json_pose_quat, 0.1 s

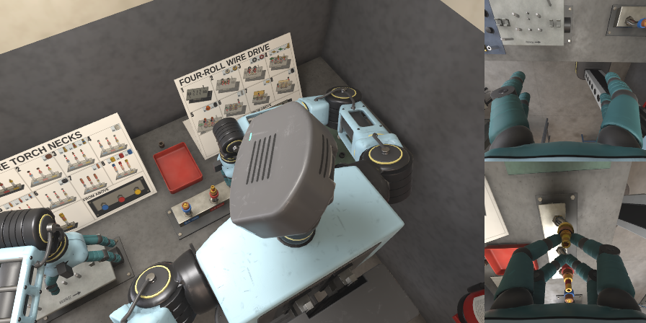R 357 -34 144, -1 0 -100, -100 5 1, 9, tips 18 -12 129, 19 14 130, -19 6 130, -19 -4 131. L 244 376 332, 0 0 -100, 0 -100 0, 112, tips 19 66 131, 19 -66 131, -19 -66 131, -19 66 131. Base. Camera -88 165 1079, 45 -23 -86, -49 -87 -2
{"right": {"position": [0.357, -0.034, 0.144], "rotation": [0.003, 0.690, -0.724, -0.002], "gripper": 0.009, "thumb": [0.018, -0.012, 0.129], "index": [0.019, 0.014, 0.130], "middle": [-0.019, 0.006, 0.130], "ring": [-0.019, -0.004, 0.131]}, "left": {"position": [0.244, 0.376, 0.332], "rotation": [0.002, 1.000, 0.000, -0.001], "gripper": 0.112, "thumb": [0.019, 0.066, 0.131], "index": [0.019, -0.066, 0.131], "middle": [-0.019, -0.066, 0.131], "ring": [-0.019, 0.066, 0.131]}, "base": [0.000, 0.000, 0.000]}

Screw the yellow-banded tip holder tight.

{"right": {"position": [0.366, -0.038, 0.145], "rotation": [-0.001, 0.550, -0.835, 0.002], "gripper": 0.000, "thumb": [0.018, 0.006, 0.120], "index": [0.016, -0.019, 0.110], "middle": [-0.019, -0.025, 0.108], "ring": [-0.019, 0.027, 0.108]}, "left": {"position": [0.245, 0.375, 0.333], "rotation": [0.001, 1.000, 0.000, -0.001]}}
